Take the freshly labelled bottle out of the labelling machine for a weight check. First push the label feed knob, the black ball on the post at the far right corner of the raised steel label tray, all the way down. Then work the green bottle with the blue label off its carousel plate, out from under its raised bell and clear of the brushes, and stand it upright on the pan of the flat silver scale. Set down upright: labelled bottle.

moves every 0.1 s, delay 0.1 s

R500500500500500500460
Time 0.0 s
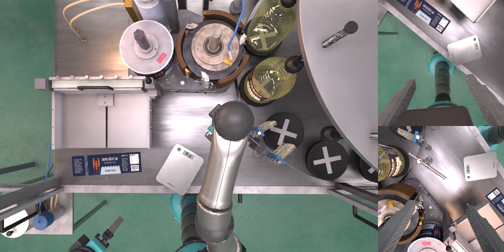C589 R519670254501600501431501428080e513644195 L443669179500600500569501572080e436642120

R495501503500499500460
R487503509501498501460
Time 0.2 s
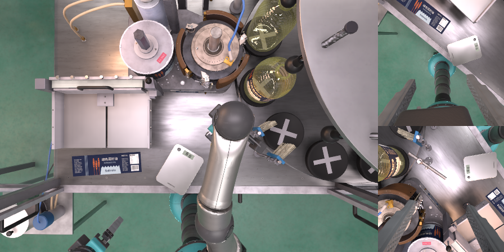C589 R519670254501600501430501428079e513644195 L443669179500600500569501572080e436642120

R476507517504492502460
R466511523509484503460
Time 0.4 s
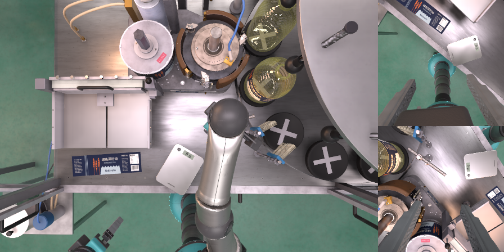C589 R515671257500600502433501426057e513645197 L443669178500600500569501572080e436642120

R460513526512478503460
R458515527514476503460e482500492
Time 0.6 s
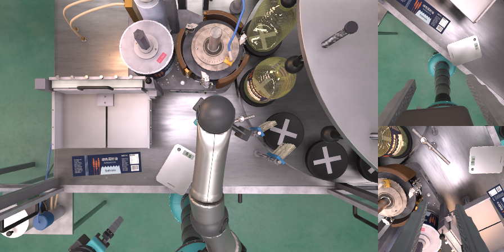C589 R509673261498600507440504420043e510647197 L443669179500600500569501572080e436642120

R460517528515476502466e483499490
R462518528515476501500e482500490
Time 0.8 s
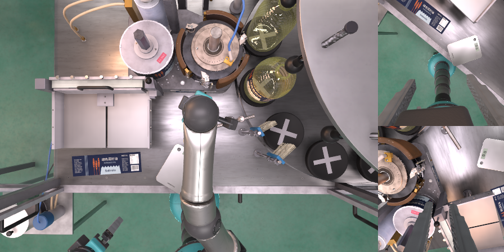C589 R497677268492598519460514409021e506647196 L442669178500600500569500572080e436642120

R462520527516476500500e481501490
R462522526517477499500e481502490
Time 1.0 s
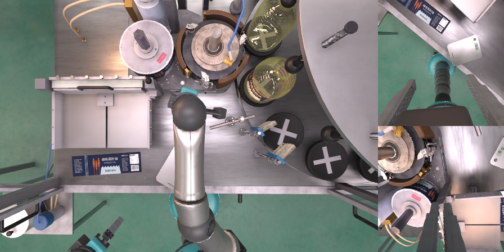C589 R491680272488596525472521406007e502647194 L443669179499600500569501572080e436642120

R463525525518477497500e482503491
R464526525518478496500e482505493
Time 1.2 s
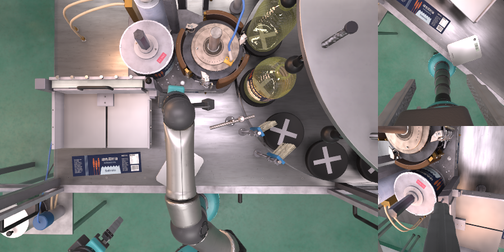C589 R480686279483591536494536407000e498648192 L443669178500600500569500572080e436642120

R466528524518478496500e479509494
R468530523519479495500e476513495
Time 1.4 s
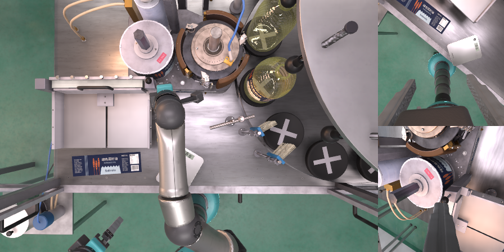C589 R472692284478587545510548413000e494649191 L443669179500600500569501572080e436642120

R473530520517483494500e480514498
R477530516513487495500e485514502
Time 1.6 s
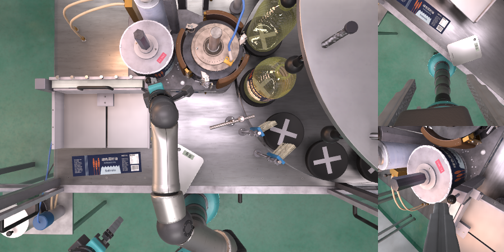C589 R465699289474581553525558423000e489652190 L443669179500600500569501572080e436642120

R483528513508493497500e487516504
R488525509503497499500e489516506
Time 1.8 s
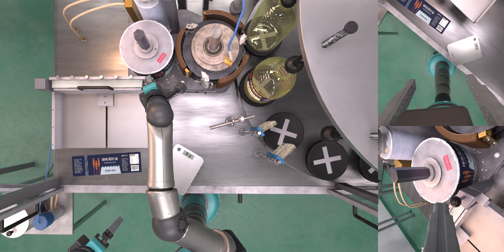C589 R461705292472577557533563430000e486655191 L443669178500600500569500572080e436642120

R492522505
R496519502
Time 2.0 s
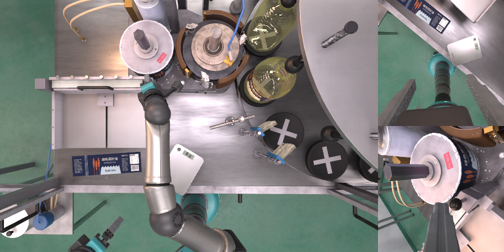C589 R458711294472577557534564431000e483659192 L443669179500600500569501572080e437642120

R498517501
R500515500
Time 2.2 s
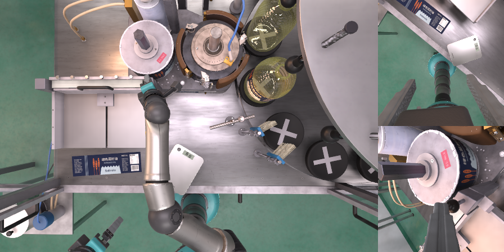C589 R458714294472577557534564431000e482661193 L443669179500600500569501572080e436642120

R500515500e495506500
R500516501e494508500
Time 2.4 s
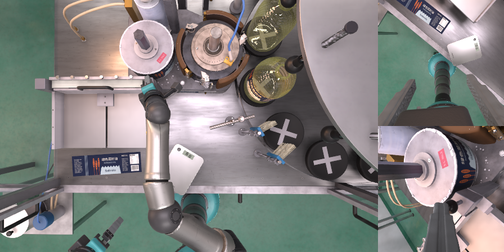C589 R457718294471577558534564431000e482661193 L443669178500600500569501572080e436642120

R500512501e496506500
R501509500
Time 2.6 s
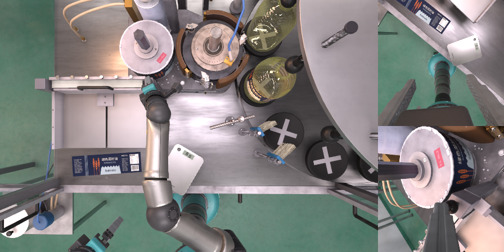C589 R457720294472577557534564431000e480663193 L443669179500600500569501572080e436642120

R500505500
R500505500
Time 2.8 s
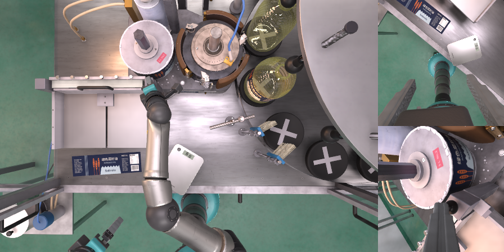C589 R457722294471576558534565432000e480664193 L443669178500600500569500572080e436642120

hold
hold
R503494499
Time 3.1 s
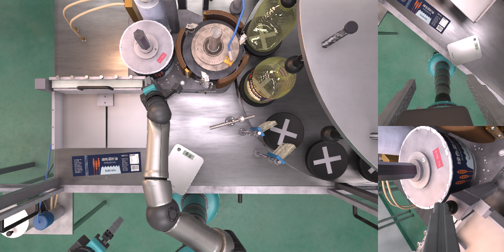C589 R457722294471576558534565432000e480664193 L443669178500600500569500572080e436642120

R508483499500500499540
R524471497502499495540
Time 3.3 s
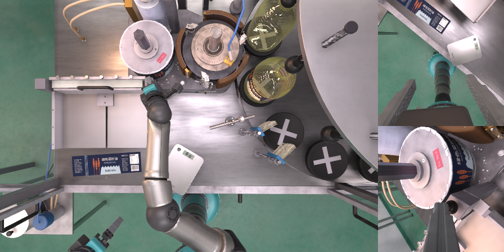C589 R458720294472577558534564431000e480663193 L442669179500600500569501572080e436642120

R541466493503498489540
R554471491504497483540
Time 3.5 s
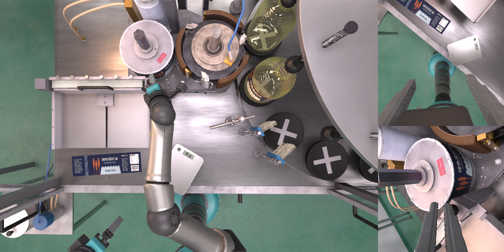C589 R465713294475577559538564433014e481660191 L443669179500600500569501572080e436642120

R561479490505497479540
R564484490506496477540
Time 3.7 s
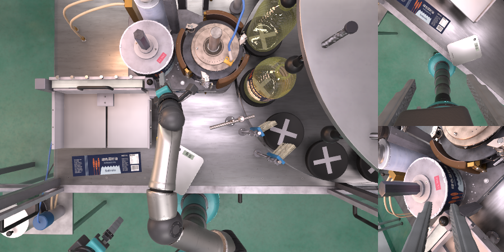C589 R474708292482577561546561436027e483656188 L443669178500600500569500572080e436642120

R565487489506496476540e505485484
R566489489506496476535
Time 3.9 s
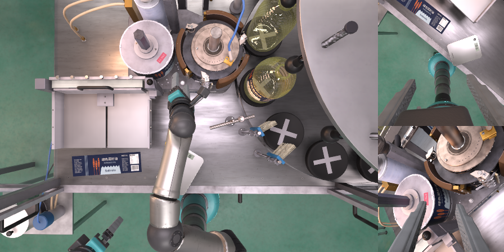C589 R492704290496576565560554441050e483653185 L443669179500600500569501572080e436642120

R567491489507496477500
R566493490507497477500
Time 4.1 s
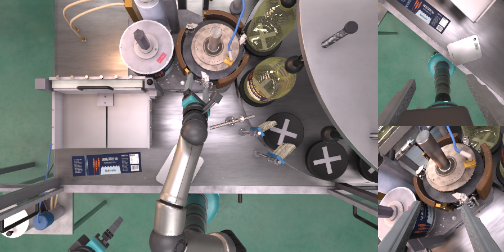C589 R506702288507572569571545446068e485649182 L443669178500600500569501572080e436642120

R566494490506497476500
R566494490506496476500
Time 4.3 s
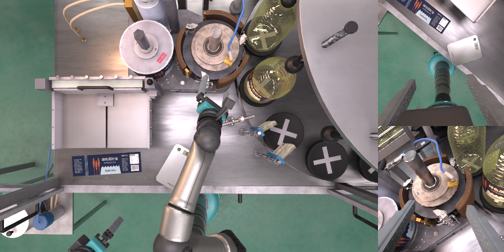C589 R521700286517566573579535450080e488646179 L443669179500600500569501572080e436642120

R566496491506496477500
R567498492506497477500
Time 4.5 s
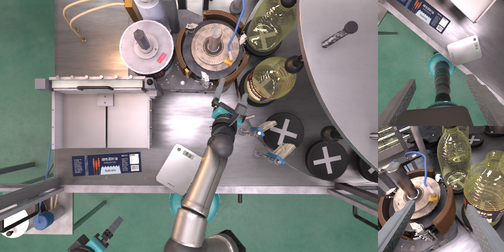C589 R535699284526558577586523454080e495641178 L442669179500600500569500572080e436642120

R564499495505497478500e569483502
R555501500504497483500e556494507
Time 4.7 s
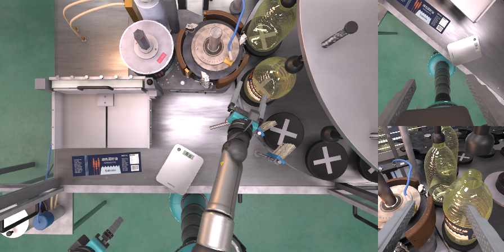C589 R550699282533550580590510457080e510635178 L443669178500600500569500572080e436642120

R546503504503498490500e539502510
R532505506e522505511
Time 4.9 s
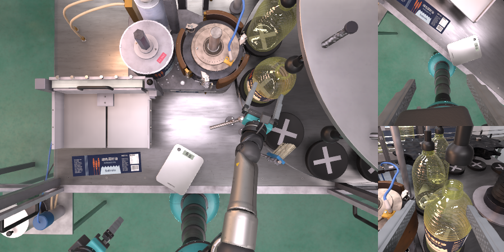C589 R561699283536544582591501459080e523633179 L443669178500600500569500572080e436642120

R520505506501500499500e511505510
R509502504e504503506
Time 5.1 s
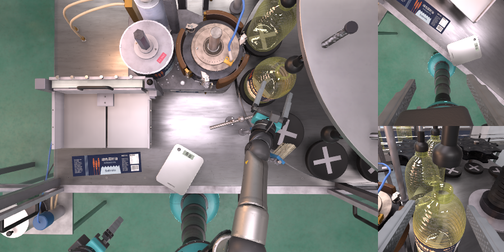C589 R568700284537543583591500460080e529634182 L443669179500600500569500572080e436642120

Re500501503
hold
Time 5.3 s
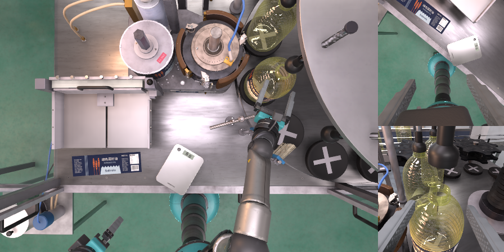C589 R569701285537542583591500460080e530635183 L443669179500600500569500572080e436642120

hold
R502503508500500500490
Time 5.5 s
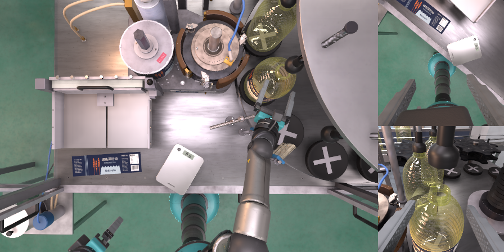C589 R569701285537542583591500459080e530635183 L443669179500600500569501572080e436642120

R505507518
R510512528
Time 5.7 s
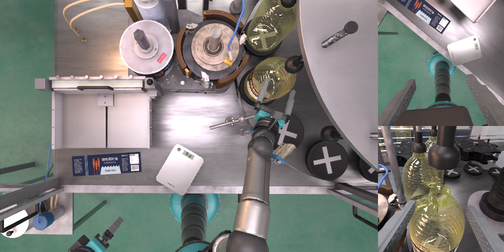C589 R569701287537542583591500460075e530635185 L443669178500600500569500572080e436642120

R514516534
R515516533
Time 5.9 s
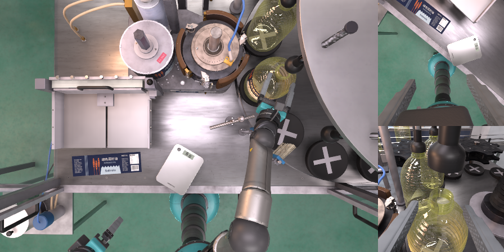C589 R572704294537542583591500459070e531639190 L443669179500600500569500572080e436642120

R513514527
R509509519
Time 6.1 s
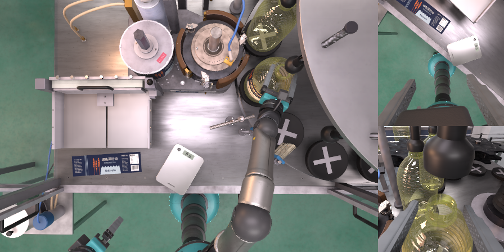C589 R575708301537542583591500459070e534644197 L443669179500600500569500572080e436642120

R505506512
R502503506
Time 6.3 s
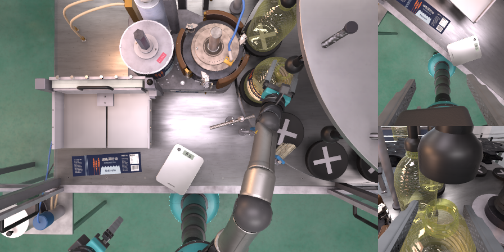C589 R577710304537542583591500459070e535647201 L443669179500600500569500572080e436642120

hold
hold
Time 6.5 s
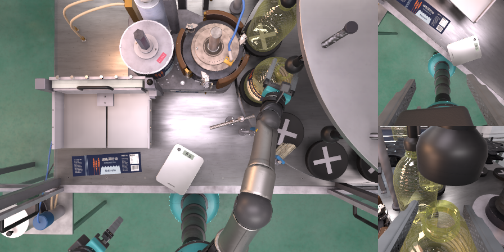C589 R577711306537542583591500459070e536648202 L443669179500600500569500572080e436642120

R500499500500500500460
R500499500500500500460
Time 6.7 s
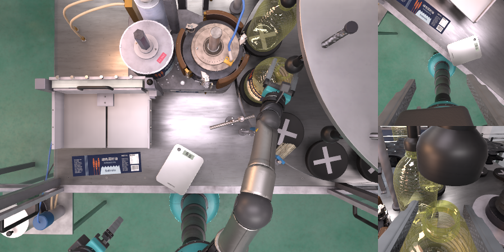C589 R577710306537542583591500459070e536648202 L443669179500600500569500572080e436642120

R500500500500500500460
R500500500500500500460
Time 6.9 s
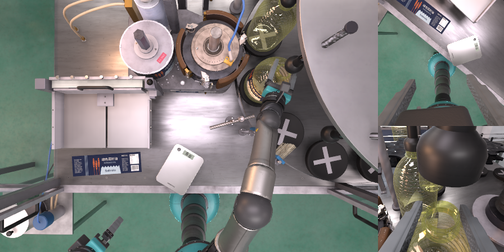C589 R577710306537542583591500459053e536648202 L443669179500600500569501572080e436642120

R500500500500500500460
R500500500500500500490
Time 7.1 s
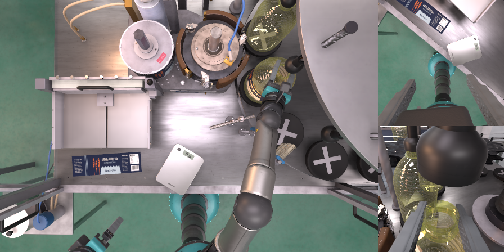C589 R577710306537542583591500459044e536648202 L443669179500600500569501572080e436642120

R500500500500500500490
R500500500500500500490
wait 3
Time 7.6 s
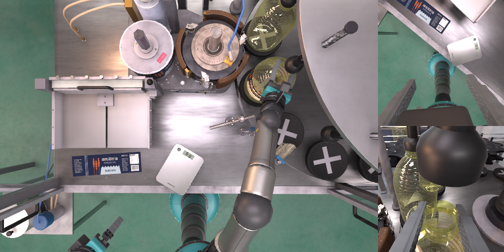C589 R577710306537542583591500459044e536648202 L443669179500600500569501572080e436642120

hold
R497494498500499499500
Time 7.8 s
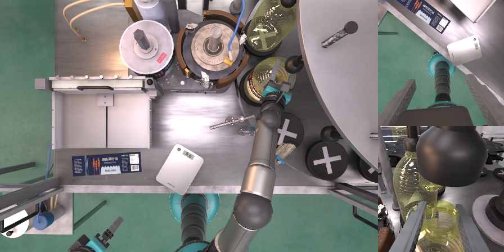C589 R577710306537542583591500459044e536648202 L443669179500600500569501572080e436642120

R493489496500497498500
R483485491500493495500
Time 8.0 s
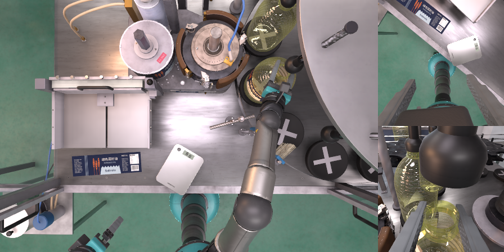C589 R576709305536542583592499461044e535648202 L443669179500600500569501572080e436642120

R474484486500488492500
R467482485499484490500
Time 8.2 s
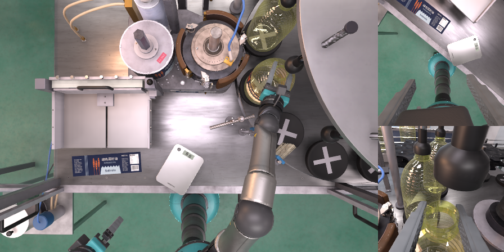C589 R574707304534541585593496464044e535645198 L443669179500600500569501572080e436642120

R464481486498482488500
R463479489497482487500e497485477
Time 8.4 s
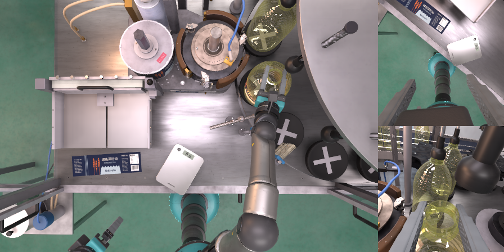C589 R565702299525539589597486479044e537641193 L443669178500600500569501572080e436642120

R464478493496482488500e495488479
R471480497496486491500
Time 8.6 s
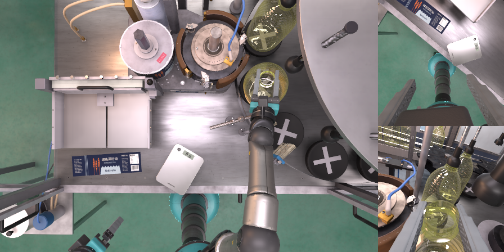C589 R556697297517539591597476493044e536637188 L443669179500600500569501572080e436642120

R479483498497490493500e497494489
R482485499498491494500e494495492
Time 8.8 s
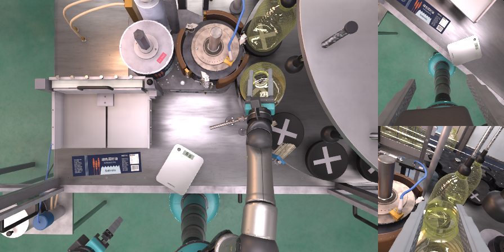C589 R551693296511540591595470502044e535636184 L443669178500600500569500572080e436642120

R483486499498492495500e492496493
R485487499498493496500e493497494
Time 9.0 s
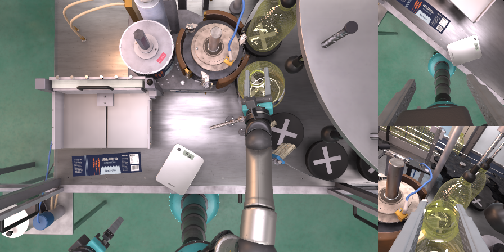C589 R547690296506541591594466509044e534634182 L443669179500600500569501572080e436642120

R488487499499494497500e494498495
R491488499499495498500e495498495
